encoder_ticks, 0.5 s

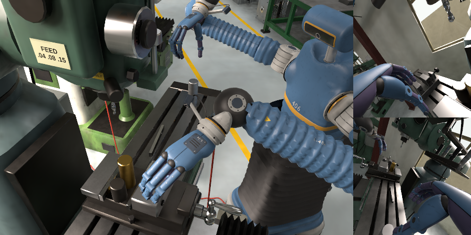R joints 110 47 -60 117 -95 80 -120, 601 -84 235, 10 34 -93, 92 32 22, 78, tips 15 -7 144, 23 86 142, 6 86 142, -10 87 137. L joints 130 58 -100 97 56 -76 80, 840 449 217, 48 0 -88, -72 -58 -39, 65, tips 15 -1 143, 23 -82 142, 6 -82 142, -10 -82 138. Torso joints 275. Camera 907 831 733, -21 -74 -64, -96 27 0
3299,2578,1368,3384,972,2954,685,78,15,-7,144,23,86,142,6,86,142,-10,87,137,3527,2713,915,3157,2680,1181,2961,65,15,-1,143,23,-82,142,6,-82,142,-10,-82,138,275

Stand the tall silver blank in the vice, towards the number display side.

3129,2668,1417,3480,964,2705,594,75,15,-5,141,23,84,142,6,84,142,-10,85,137,3557,2819,926,3169,2711,1197,2855,65,15,-1,143,23,-82,142,6,-82,143,-10,-82,138,276
